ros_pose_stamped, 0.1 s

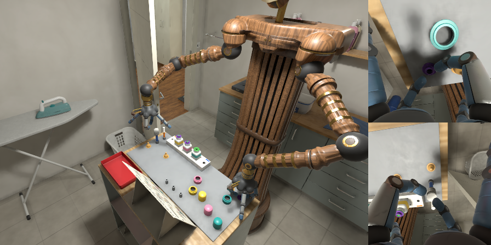R 601 -476 193, 0 0 -100, -79 -62 0, 26, tips 0 -23 163, 146 0 158, 0 23 163, -144 0 159. L 475 243 24, 0 0 -100, 55 -83 0, 32, tips 0 27 163, 146 0 157, 0 -25 162, -143 0 160. Base. Camera 1236 554 1058, -56 -60 -57, -74 67 2
right_pose: {position: {x: 0.6007, y: -0.4757, z: 0.1927}, orientation: {x: 0.900, y: -0.437, z: 0.001, w: 0.001}}
right_gripper: {position: 0.0258}
right_thumb: {thumb_x: 0.0000, thumb_y: -0.0227, thumb_z: 0.1633}
right_index: {index_x: 0.1456, index_y: -0.0001, index_z: 0.1578}
right_middle: {middle_x: 0.0001, middle_y: 0.0227, middle_z: 0.1633}
right_ring: {ring_x: -0.1444, ring_y: -0.0002, ring_z: 0.1591}
left_pose: {position: {x: 0.4752, y: 0.2429, z: 0.0241}, orientation: {x: 0.957, y: 0.290, z: 0.000, w: 0.001}}
left_gripper: {position: 0.0324}
left_thumb: {thumb_x: 0.0000, thumb_y: 0.0274, thumb_z: 0.1626}
left_index: {index_x: 0.1462, index_y: -0.0002, index_z: 0.1573}
left_middle: {middle_x: 0.0000, middle_y: -0.0246, middle_z: 0.1620}
left_ring: {ring_x: -0.1432, ring_y: 0.0001, ring_z: 0.1602}
base: {forward: 0.0000, left: 0.0000, turn_left: 0.000}

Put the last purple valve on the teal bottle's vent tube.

right_pose: {position: {x: 0.6005, y: -0.4754, z: 0.1928}, orientation: {x: 0.900, y: -0.437, z: 0.000, w: 0.001}}
right_gripper: {position: 0.0259}
right_thumb: {thumb_x: 0.0000, thumb_y: -0.0228, thumb_z: 0.1633}
right_index: {index_x: 0.1455, index_y: 0.0000, index_z: 0.1579}
right_middle: {middle_x: 0.0001, middle_y: 0.0228, middle_z: 0.1633}
right_ring: {ring_x: -0.1464, ring_y: -0.0002, ring_z: 0.1572}
left_pose: {position: {x: 0.4756, y: 0.2436, z: 0.0166}, orientation: {x: 0.957, y: 0.290, z: 0.001, w: 0.002}}
left_gripper: {position: 0.0323}
left_thumb: {thumb_x: 0.0000, thumb_y: 0.0260, thumb_z: 0.1633}
left_index: {index_x: 0.1463, index_y: -0.0002, index_z: 0.1578}
left_middle: {middle_x: 0.0000, middle_y: -0.0259, middle_z: 0.1629}
left_ring: {ring_x: -0.1462, ring_y: 0.0001, ring_z: 0.1572}
